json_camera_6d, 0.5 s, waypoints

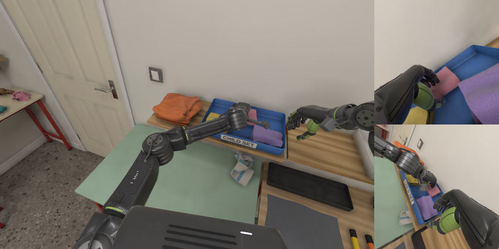R 366 25 611, -5 63 78, -30 -75 58, 27, tips 15 26 124, 21 68 125, 4 68 125, -13 69 122, -28 71 109. L 265 -27 855, 20 41 89, -34 88 -33, 38, tips 15 -20 124, 21 -73 125, 4 -73 125, -13 -74 122, -28 -75 109. Base. Camera 923, 0 -75 -67
{"right": {"position": [0.366, 0.025, 0.611], "rotation": [-0.951, 0.206, -0.229, -0.304, -0.752, 0.584], "gripper": 0.027, "thumb": [0.015, 0.026, 0.124], "index": [0.021, 0.068, 0.125], "middle": [0.004, 0.068, 0.125], "ring": [-0.013, 0.069, 0.122], "little": [-0.028, 0.071, 0.109]}, "left": {"position": [0.265, -0.027, 0.855], "rotation": [0.919, 0.239, -0.314, -0.341, 0.881, -0.327], "gripper": 0.038, "thumb": [0.015, -0.020, 0.124], "index": [0.021, -0.073, 0.125], "middle": [0.004, -0.073, 0.125], "ring": [-0.013, -0.074, 0.122], "little": [-0.028, -0.075, 0.109]}, "base": [0.000, 0.000, 0.000]}

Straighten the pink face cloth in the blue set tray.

{"right": {"position": [0.366, 0.025, 0.611], "rotation": [-0.951, 0.207, -0.229, -0.304, -0.752, 0.584], "gripper": 0.027, "thumb": [0.015, 0.025, 0.125], "index": [0.021, 0.068, 0.125], "middle": [0.004, 0.068, 0.125], "ring": [-0.013, 0.070, 0.122], "little": [-0.027, 0.071, 0.109]}, "left": {"position": [0.265, -0.019, 0.861], "rotation": [0.919, 0.239, -0.314, -0.341, 0.881, -0.328], "gripper": 0.038, "thumb": [0.015, -0.020, 0.124], "index": [0.021, -0.073, 0.125], "middle": [0.004, -0.073, 0.125], "ring": [-0.012, -0.074, 0.122], "little": [-0.028, -0.075, 0.109]}, "base": [0.000, 0.000, 0.000]}
